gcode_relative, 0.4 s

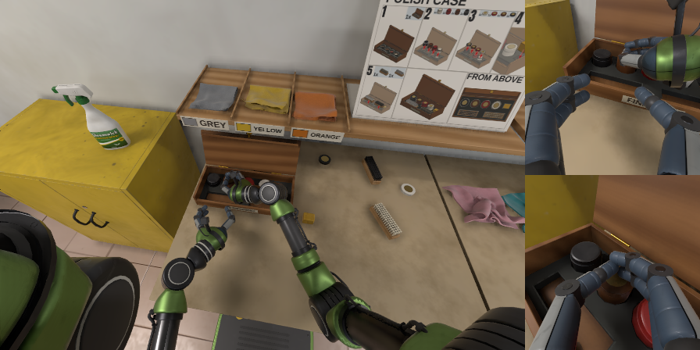R 555 212 871, 69 61 -38, 70 -69 17, 0, tips 0 -1 143, 12 5 146, -12 13 148. L 402 213 890, 92 21 -33, 22 -98 1, 56, tips 0 37 145, 12 -36 147, -12 -36 147. Base. Camera 103 10 1531, 59 9 -80, 14 -99 0

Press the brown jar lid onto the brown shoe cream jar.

T1 G91 G1 X0.5 Y0.1 Z7.3
T1 M100 (thumb) 0.0 2.0 -2.1
T1 M100 (index) 0.0 -2.3 -1.7
T1 M100 (middle) 0.0 -2.0 -1.6
T2 G91 G1 X0.0 Y0.0 Z0.0 A0.0 B0.0 C0.0 S55.6
